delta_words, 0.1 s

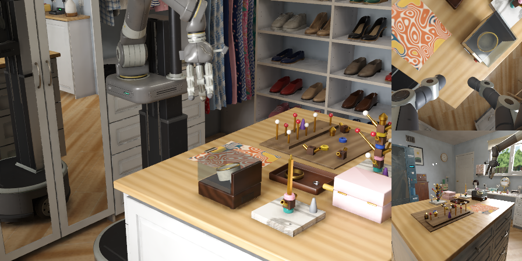R 17 509 1778, 10 99 -12, -6 -11 -99, 39, tips 0 -32 176, 30 125 157, 0 30 178, -30 125 157. Base. Camera 823, -1 34 94, 100 2 0

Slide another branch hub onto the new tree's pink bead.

R away 1 tipaway 0 open 1t500500500i500500500m500501499r500500500 B439497558
